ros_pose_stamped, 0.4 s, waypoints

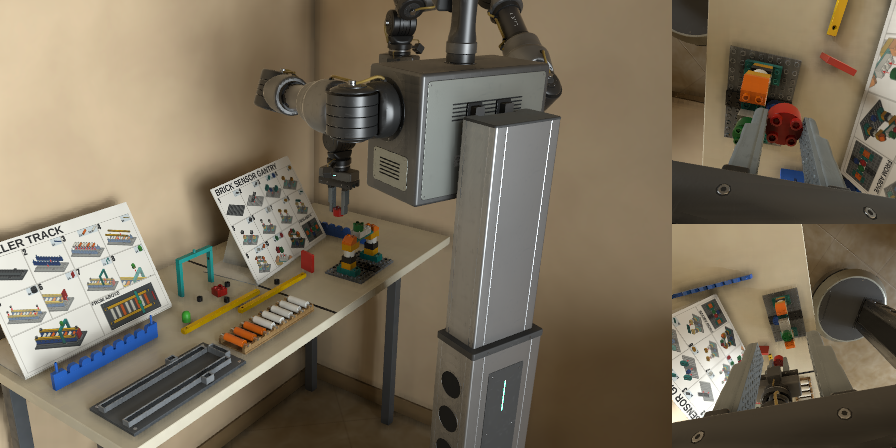R 521 -200 503, 0 0 -100, -91 -41 0, 41. L 495 14 202, 0 0 -100, 92 39 0, 30. Base. Camera -1031 998 855, 79 -50 -36, -53 -85 2
right_pose: {position: {x: 0.5210, y: -0.2000, z: 0.5028}, orientation: {x: 0.839, y: -0.544, z: 0.000, w: 0.001}}
right_gripper: {position: 0.0410}
left_pose: {position: {x: 0.4954, y: 0.0139, z: 0.2023}, orientation: {x: -0.554, y: -0.832, z: 0.002, w: 0.001}}
left_gripper: {position: 0.0300}
base: {forward: 0.0000, left: 0.0000, turn_left: 0.000}

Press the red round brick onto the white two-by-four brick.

right_pose: {position: {x: 0.5206, y: -0.2001, z: 0.5028}, orientation: {x: 0.839, y: -0.544, z: 0.003, w: -0.001}}
right_gripper: {position: 0.0403}
left_pose: {position: {x: 0.4939, y: -0.0732, z: 0.1711}, orientation: {x: -0.553, y: -0.833, z: 0.000, w: -0.002}}
left_gripper: {position: 0.0002}
